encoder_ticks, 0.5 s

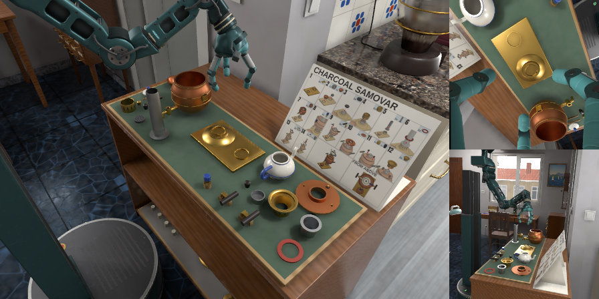R joints 23 35 88 -23 -89 -149, 541 -240 285, 0 0 -100, -49 87 0, 87, tips 0 -52 153, 45 26 153, -45 26 153. Torso joints 812. Base. Camera -19 -886 778, 48 57 -67, 77 -64 0
2306,2443,3044,1783,1036,355,87,0,-52,153,45,26,153,-45,26,153,812,0,0,2048

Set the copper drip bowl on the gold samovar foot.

2306,2442,3044,1783,1036,355,88,0,-52,153,45,26,153,-45,27,153,765,0,0,2048
